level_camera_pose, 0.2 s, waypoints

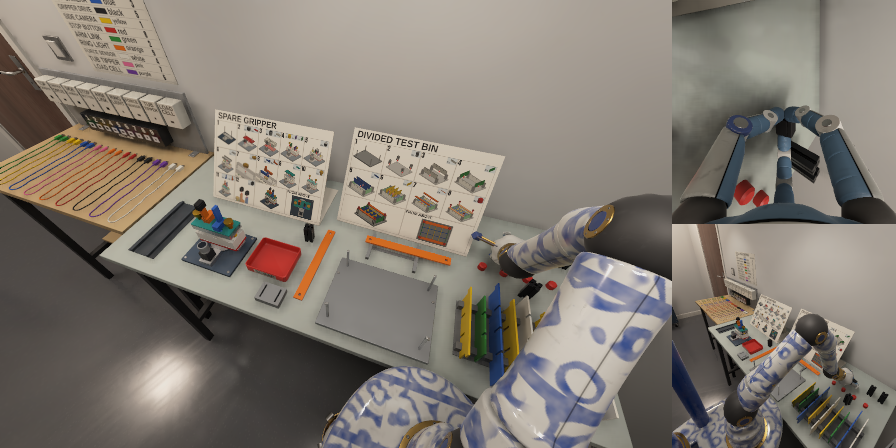R 511 653 490, 45 63 63, 75 -65 12, 17, tips 0 -8 147, 8 4 147, -27 16 147. Base. Camera 1478, 0 75 67, 100 0 0
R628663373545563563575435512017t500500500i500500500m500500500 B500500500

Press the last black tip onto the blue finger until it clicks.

R628664373542567561577438515002t500504498i493502498m513492495
